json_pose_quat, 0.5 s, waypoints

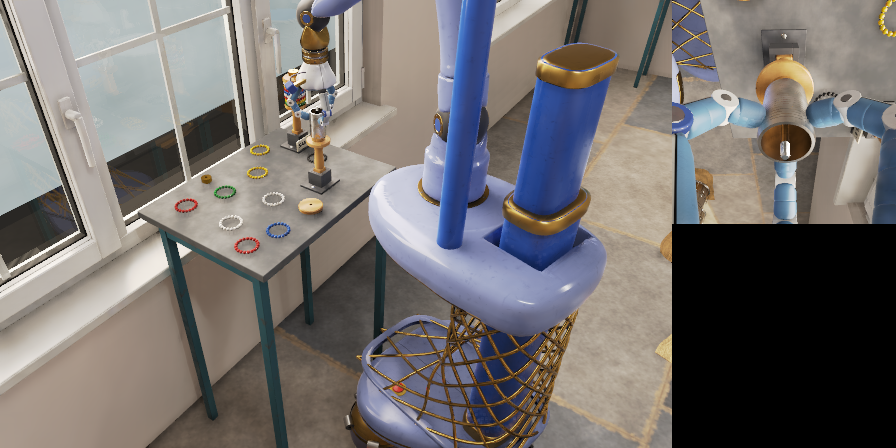R 389 125 984, 0 0 -100, 96 -29 0, 35, tips 0 -24 133, 22 14 133, -22 14 133. Base. Camera -609 891 1609, 62 -51 -60, -64 -76 -2
{"arm": {"position": [0.389, 0.125, 0.984], "rotation": [0.000, 0.804, 0.595, 0.001], "gripper": 0.035, "thumb": [0.000, -0.024, 0.133], "index": [0.022, 0.014, 0.133], "middle": [-0.022, 0.014, 0.133]}, "base": [0.000, 0.000, 0.000]}

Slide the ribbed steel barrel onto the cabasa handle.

{"arm": {"position": [0.389, 0.126, 0.978], "gripper": 0.020, "thumb": [0.000, -0.017, 0.129], "index": [0.014, 0.009, 0.128], "middle": [-0.014, 0.010, 0.128]}}
